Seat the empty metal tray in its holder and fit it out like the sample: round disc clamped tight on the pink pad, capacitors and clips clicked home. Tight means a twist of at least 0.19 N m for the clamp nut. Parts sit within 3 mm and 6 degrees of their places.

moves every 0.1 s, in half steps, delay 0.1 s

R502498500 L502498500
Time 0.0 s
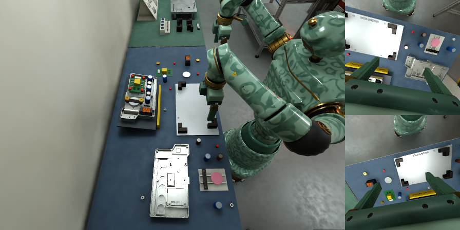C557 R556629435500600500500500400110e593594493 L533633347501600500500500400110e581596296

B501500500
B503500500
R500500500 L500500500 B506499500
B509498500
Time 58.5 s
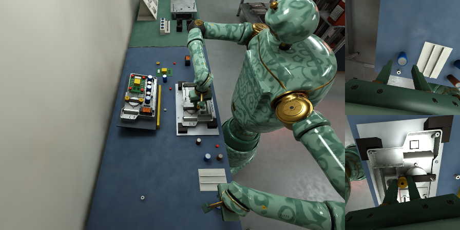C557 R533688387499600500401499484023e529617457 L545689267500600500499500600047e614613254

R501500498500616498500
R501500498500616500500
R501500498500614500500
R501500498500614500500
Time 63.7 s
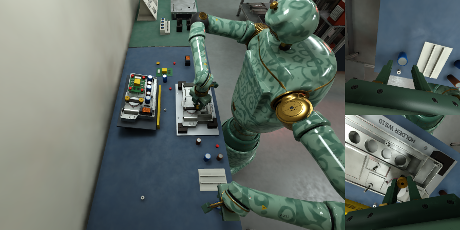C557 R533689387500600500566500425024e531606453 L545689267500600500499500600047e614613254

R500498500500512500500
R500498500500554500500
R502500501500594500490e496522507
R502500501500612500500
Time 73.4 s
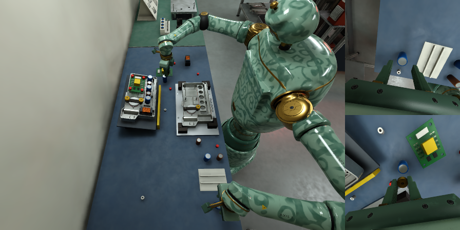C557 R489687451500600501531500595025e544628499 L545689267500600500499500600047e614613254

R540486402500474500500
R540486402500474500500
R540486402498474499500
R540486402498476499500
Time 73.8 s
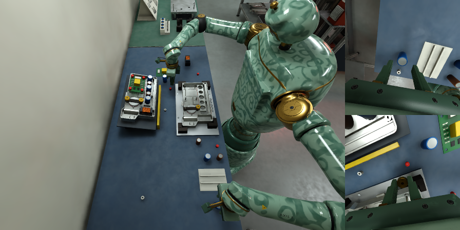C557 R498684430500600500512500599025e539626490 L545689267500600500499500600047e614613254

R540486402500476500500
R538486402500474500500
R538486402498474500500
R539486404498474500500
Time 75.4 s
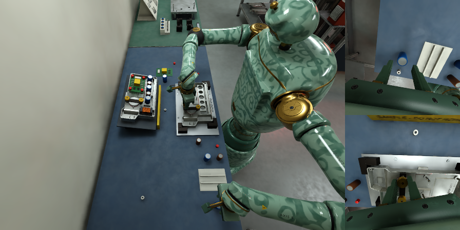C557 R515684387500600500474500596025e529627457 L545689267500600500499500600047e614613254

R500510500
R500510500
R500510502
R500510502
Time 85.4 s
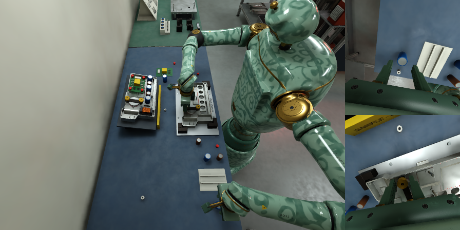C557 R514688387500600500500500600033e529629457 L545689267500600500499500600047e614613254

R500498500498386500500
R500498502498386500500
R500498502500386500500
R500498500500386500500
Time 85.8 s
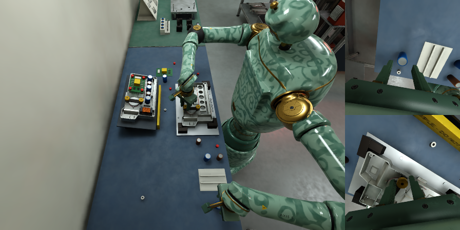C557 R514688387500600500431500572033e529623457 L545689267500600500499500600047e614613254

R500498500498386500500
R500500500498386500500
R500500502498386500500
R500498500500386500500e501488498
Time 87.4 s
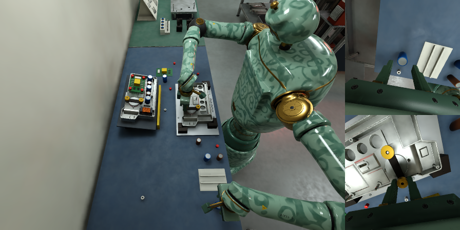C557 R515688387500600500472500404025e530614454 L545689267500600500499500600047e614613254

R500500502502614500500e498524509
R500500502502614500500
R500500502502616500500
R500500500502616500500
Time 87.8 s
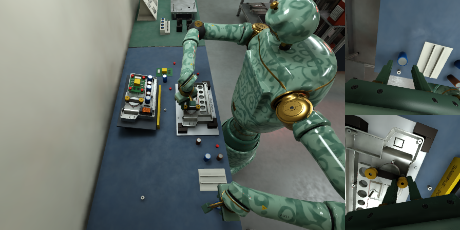C557 R515688387500600500409500459025e529618456 L545689267500600500499500600047e614613254

R500500500502614500500
R500500500500614500500
R500500500500614500500
R500500500500614500500
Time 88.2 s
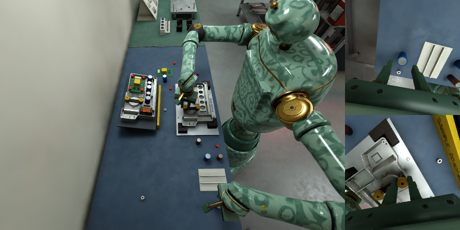C557 R515688387500600500410500544025e529622456 L545689267500600500499500600047e614613254

R500500500500614500500
R500500500501614498500
R500500500501614498500e502530501
R500500500502616500500
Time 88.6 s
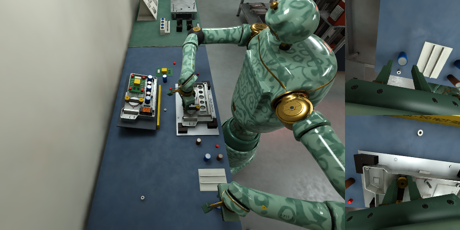C557 R515688387500600500475500597025e529627457 L545689267500600500499500600047e614613254

R500500500502614500500
R500500500502614500500
R500500502502614500500
R500500502502614500500
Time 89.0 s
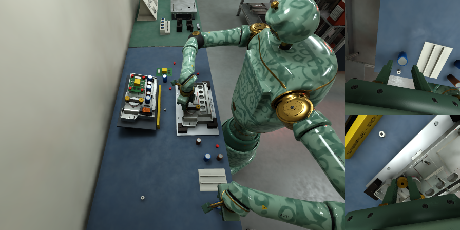C557 R515688387500600500559500581025e530633457 L545689267500600500499500600047e614613254

R500500502502614500500e505534495
R502500501502614500500
R502500501502614500500
R502500501502612500500
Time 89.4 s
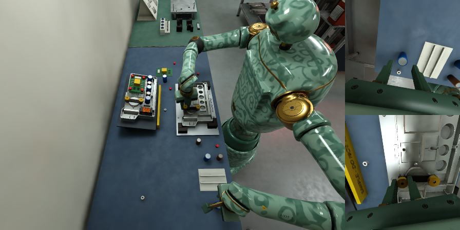C557 R514688387500600500600500507025e531640457 L545689267500600500499500600047e614613254

R502500501500574498500
R502500501500528498500
hold
hold
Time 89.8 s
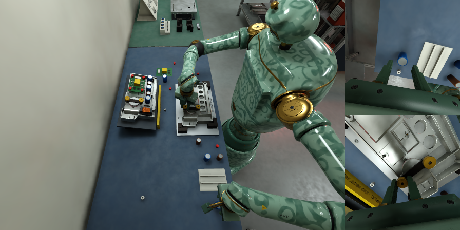C557 R514688387500600500588500453025e532644456 L545689267500600500499500600047e614613254

R502500501500500500515
R502500501500500498508
R502498500500498498500
hold
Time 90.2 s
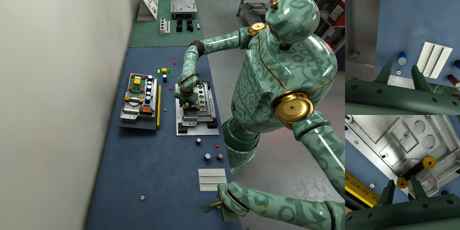C557 R514688387500600500588500452033e532644456 L545689267500600500499500600047e614613254

R502500500500480500500
R500500502500436500500
R500498502500400500500
R500498500498388500500
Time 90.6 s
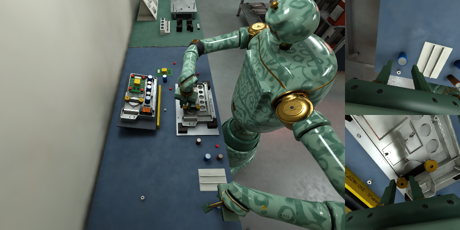C557 R514688387500600500596500473033e531642456 L545689267500600500499500600047e614613254

R502500500498386500500
R502500501498386500500
R500498500498386500500
R500498500500386500500e496476499
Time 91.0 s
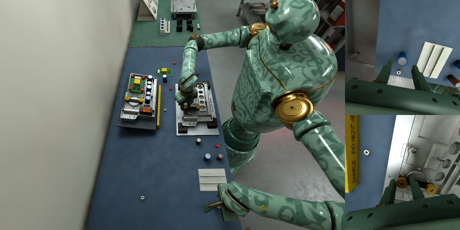C557 R515688387500600500583500556033e530635457 L545689267500600500499500600047e614613254

R500498500500386500500
R500498500498386500500
R500498502498386500500
R500500502498384500500
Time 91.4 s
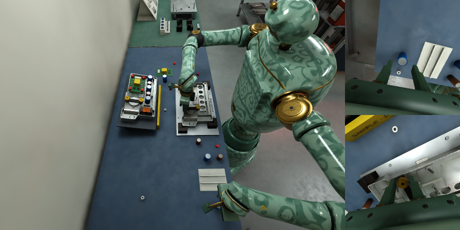C557 R514688387500600500510500599033e529629457 L545689267500600500499500600047e614613254

R500498500500386500500
R500498500500386500500
R500498500498386500500
R502498501498386499500
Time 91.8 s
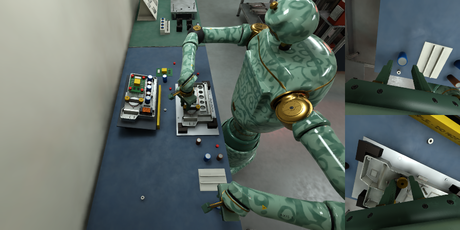C557 R514688387500600501430500571033e529623456 L545689267500600500499500600047e614613254

R502498501500386498500
R500500500498386500500
R500500500498386500500
R500498500498384500500
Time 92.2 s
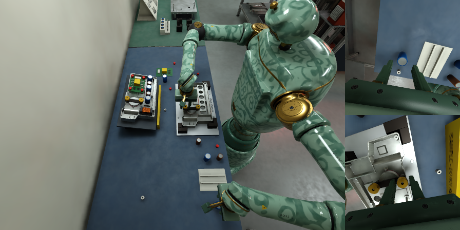C557 R515688387500600500400500492033e529619456 L545689267500600500499500600047e614613254

R500498500498384500500
R500498500500386500500
R500500502500386500500
R500498500498386500500
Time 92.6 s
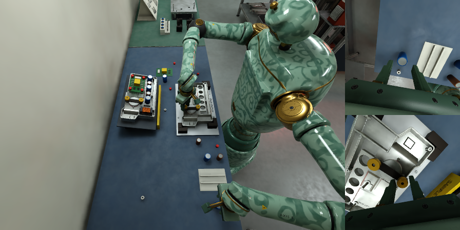C557 R514688387500600500434500425033e530614454 L545689267500600500499500600047e614613254

R500498502500404500483
R502500501500448500500
hold
R500500502
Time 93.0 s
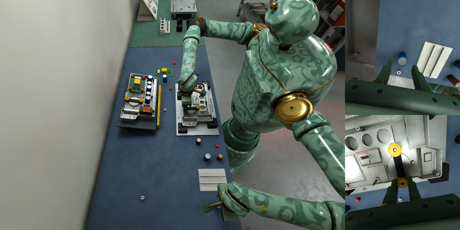C557 R515688387500600500503500400023e530612454 L545689267500600500499500600047e614613254

R500500502500518500500e499510502
R500500502500564500500
R500500502502600500490
R500500502502612500500
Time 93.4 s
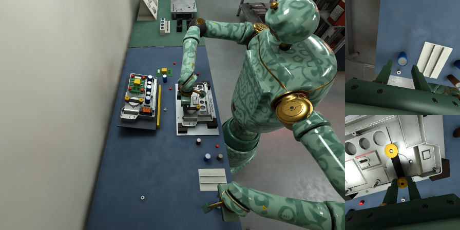C557 R515688387500600500484500401023e530614454 L545689267500600500499500600047e614613254

R500500502502614500500
R500500502502616500500
R500500502502616500500
R500500502502614500500e499524504
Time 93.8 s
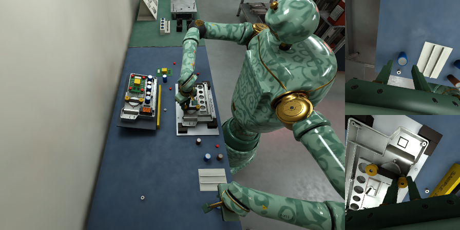C557 R515688387500600500421500439023e529616455 L545689267500600500499500600047e614613254

R500500500502614500500
R500500500502614500500
R500500500502614500500
R500500500500614500500
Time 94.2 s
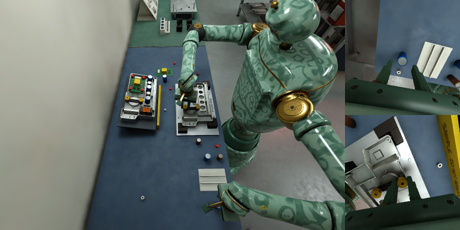C557 R515688387500600500405500533023e529621456 L545689267500600500499500600047e614613254

R500500500500614500500
R500500500500614500500
R500500500500616500500
R500500500502614500500e500532502
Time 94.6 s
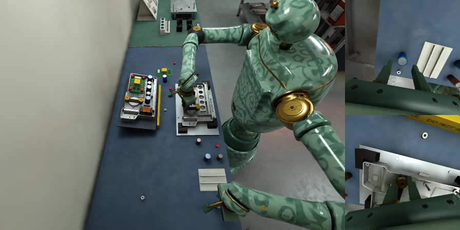C557 R515688387500600500464500593023e529626457 L545689267500600500499500600047e614613254

R500500500502614500500
R500500500502614500500
R500500502502614500500
R500500502502614500500
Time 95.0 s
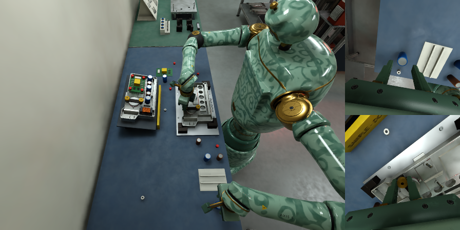C557 R515688387500600500549500587023e529632457 L545689267500600500499500600047e614613254

R500500502502616500500
R502500501502614500500
R502500501502614500500
R502500501501614498500
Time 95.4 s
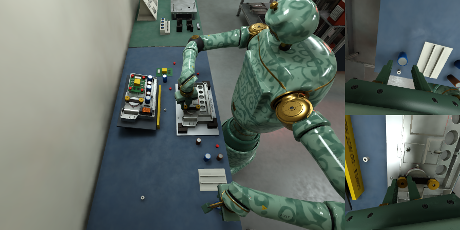C557 R514688387500600500596500529023e530638457 L545689267500600500499500600047e614613254

R502500501501596498500e509532494
R502500501500552498500
hold
hold
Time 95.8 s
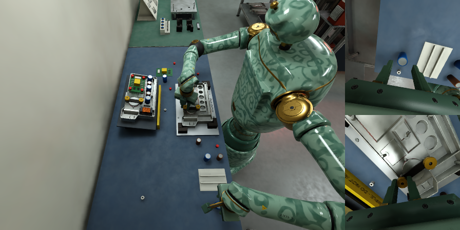C557 R514688387500600500589500454023e532644456 L545689267500600500499500600047e614613254

R502500501500500498515
R502500501500500498510
R502498500500494500500
R502498500500458500500
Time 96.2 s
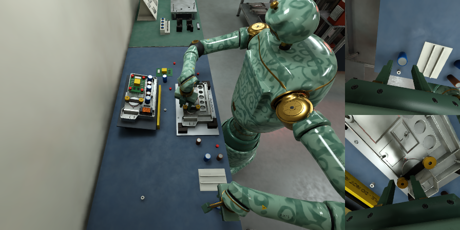C557 R514689387500600500588500453034e532644456 L545689267500600500499500600047e614613254

R502500500500414500500
R500500502498392500500
R500498502498386499500
R500498500500386500500
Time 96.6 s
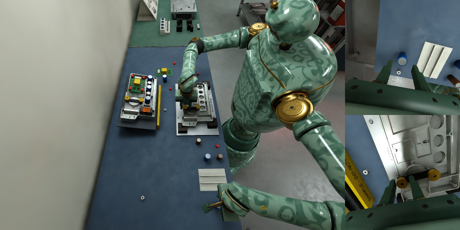C557 R515689387500600500600500506033e531640457 L545689267500600500499500600047e614613254

R500498500500386500500
R502498500498386500500
R500500502498386499500
R500500502498386500500
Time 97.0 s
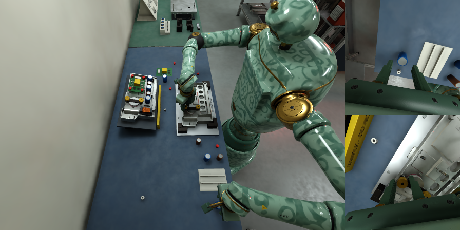C557 R515688387500600500559500580033e530632457 L545689267500600500499500600047e614613254

R500498500498386500500
R500498500498386500500
R500498500498386500500e500482498
R502498501498386500500
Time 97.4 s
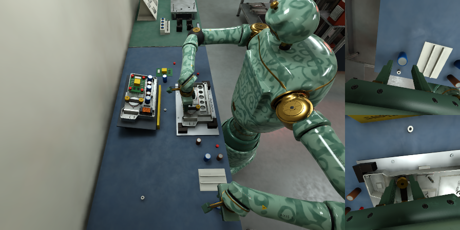C557 R514689387500600500477500597033e529626457 L545689267500600500499500600047e614613254

R502498501500386500500
R500498500500386500500
R500500500498386500500
R500500500498386500500
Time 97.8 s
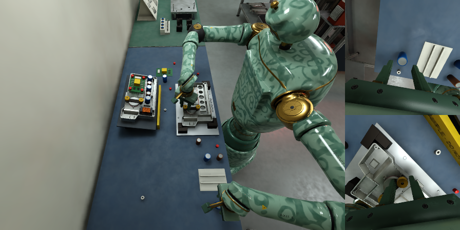C557 R515688387500600501410500545033e529621456 L545689267500600500499500600047e614613254

R500498502498386500500
R500498502498386500500
R500498500500386500500
R500500500500386500500
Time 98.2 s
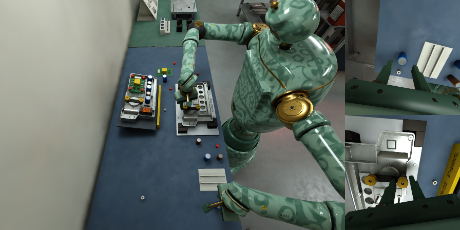C557 R515688387500600500408500460033e529617455 L545689267500600500499500600047e614613254

R500498500498386500500
R502498500498386500500
R500498502500388500483
R500500502500424500500
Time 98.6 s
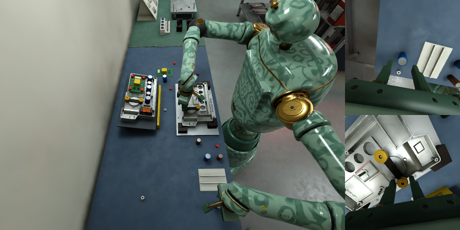C557 R515688387500600500472500404033e530613454 L545689267500600500499500600047e614613254

R500500502502472500500
R500500502500494500500
R500500502500504500500
R500500502502540500500e499510502
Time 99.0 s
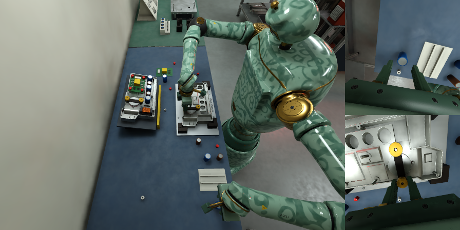C557 R514688387500600500506500400025e530612454 L545689267500600500499500600047e614613254

R500500502502586500500
R502500501502610500500
R502500501502614500500
R502500501502614500500
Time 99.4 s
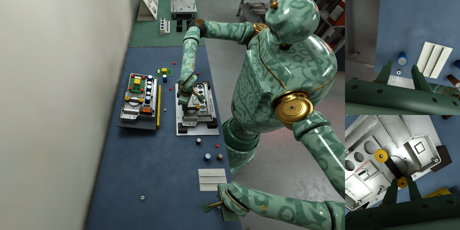C557 R514688387500600500464500407025e530614454 L545689267500600500499500600047e614613254

R502500501501614498500
R502500501501614498500
R502500500501614498500e499522502
R500500500502616500500
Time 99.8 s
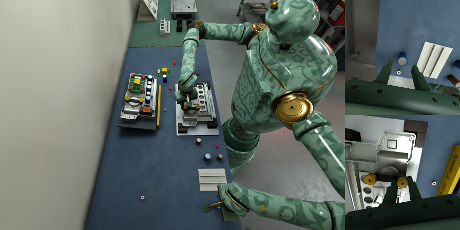C557 R515688387500600500405500468025e529617455 L545689267500600500499500600047e614613254

R500500500502614500500
R500500500500614500500
R500500500500614500500e499528506
R500500500500614500500
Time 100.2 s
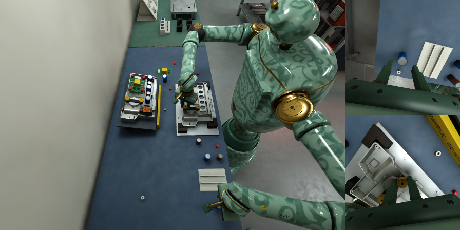C557 R515688387500600500421500561025e529622456 L545689267500600500499500600047e614613254

R500500500502616500500
R500500500502616500500
R500500500502614500500
R500500500502614500500
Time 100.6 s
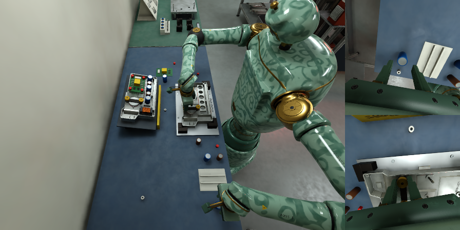C557 R515689387500600500496500600025e529628457 L545689267500600500499500600047e614613254

R500500502502614500500
R500500502502614500500e504534499
R500500502502614500500
R500500502502614500500
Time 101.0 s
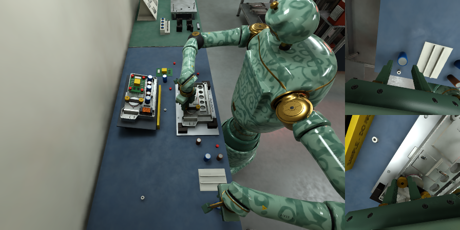C557 R514689387500600500574500567025e530634457 L545689267500600500499500600047e614613254

R502500501502614500500
R502500501501614498500
R502500501501612498500
R502500501500576498500
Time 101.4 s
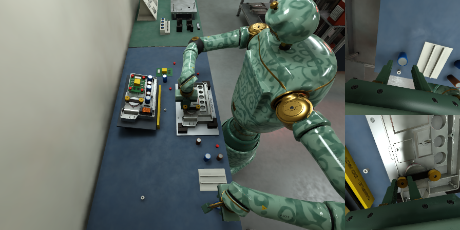C557 R514689387500600500599500487025e531641457 L545689267500600500499500600047e614613254

R502500501500528498500
hold
R502500501500500498500
hold
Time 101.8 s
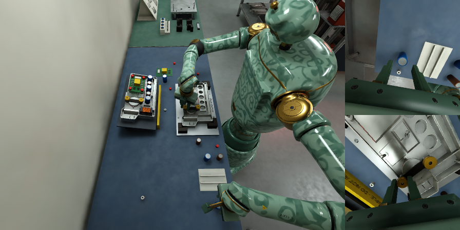C557 R514689387500600500589500454025e531643456 L545689267500600500499500600047e614613254

R502500501500498498514
R502500501500498498508
hold
R502498500500500500500
